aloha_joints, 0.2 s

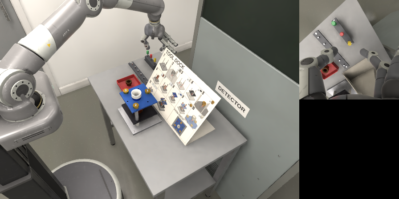R joints -31 68 -19 51 8 66 32, 766 320 992, 9 12 -99, 78 -62 -1, 57, tips 0 -42 176, 30 123 159, 0 39 178, -30 122 159. Torso joints 915. Base. Camera 211 -651 1792, 31 58 -75, 88 -48 -1
[-0.537, 1.194, -0.329, 0.884, 0.142, 1.161, 0.554, 0.38, 0.000, -0.042, 0.176, 0.030, 0.123, 0.159, 0.000, 0.039, 0.178, -0.030, 0.122, 0.159, 0.915, 0.000, 0.000, 0.000]

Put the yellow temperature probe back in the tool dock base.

[-0.529, 1.246, -0.310, 0.885, 0.178, 1.073, 0.572, 0.38, 0.000, -0.043, 0.176, 0.030, 0.125, 0.156, 0.000, 0.039, 0.178, -0.030, 0.126, 0.156, 0.915, 0.000, 0.000, 0.000]
